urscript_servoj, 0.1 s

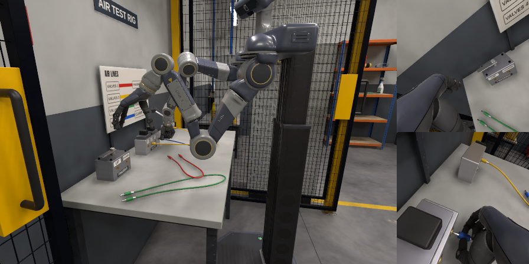R joints -22 96 145 77 22 18 -75, 553 -297 38, 35 18 -92, -14 -96 -24, 0, tips 17 37 105, 18 57 108, 7 45 63, -10 43 56, -22 42 51. L joints 6 40 2 111 4 -114 -5, 498 237 263, 0 0 -100, -100 0 0, 96, tips 15 12 123, 21 -106 124, 4 -106 125, -13 -107 122, -28 -104 102. Torso joints 621. Base. Camera 210 941 430, 9 -96 -26, -100 -9 0
servoj([-0.3816, 1.6743, 2.5256, 1.3513, 0.3813, 0.3129, -1.3166]) # right
rq_move(255) # right
set_thumb([0.017, 0.037, 0.105]) # right
set_index([0.018, 0.057, 0.108]) # right
set_middle([0.007, 0.045, 0.063]) # right
set_ring([-0.010, 0.043, 0.056]) # right
set_little([-0.022, 0.042, 0.051]) # right
servoj([0.1125, 0.6993, 0.0300, 1.9400, 0.0727, -1.9965, -0.0896]) # left
rq_move(0) # left
set_thumb([0.015, 0.012, 0.123]) # left
set_index([0.021, -0.106, 0.124]) # left
set_middle([0.004, -0.106, 0.125]) # left
set_ring([-0.013, -0.107, 0.122]) # left
set_little([-0.028, -0.104, 0.102]) # left
set_torso([0.621])
set_base([0.000, 0.000, 0.0000])

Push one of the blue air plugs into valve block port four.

servoj([-0.3789, 1.6729, 2.5078, 1.3166, 0.4155, 0.3729, -1.3570]) # right
set_thumb([0.021, 0.057, 0.091]) # right
set_index([0.023, 0.036, 0.092]) # right
servoj([0.1124, 0.7018, 0.0298, 1.9377, 0.0724, -1.9976, -0.0894]) # left
set_torso([0.620])
set_base([0.000, 0.000, -0.0001])
